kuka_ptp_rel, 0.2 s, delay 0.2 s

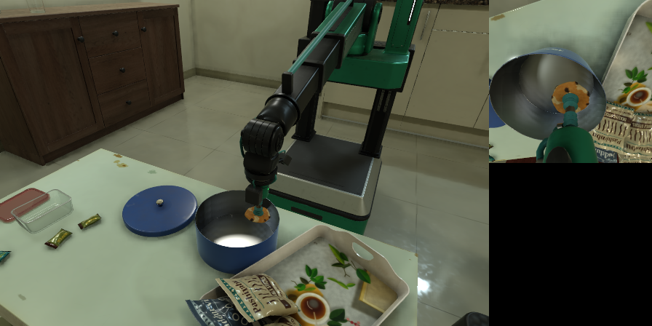R joints 1 77 143 145 0 -77 -1, 799 -9 93, 0 0 -100, 0 100 0, 0. Torso joints 377. Camera 1283 194 548, -76 -38 -52, -46 89 2

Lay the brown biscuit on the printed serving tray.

PTP_REL {A1 -1.38, A2 1.49, A3 -0.6, A4 -0.7, A5 0.00, A6 -1.49, A7 1.38}
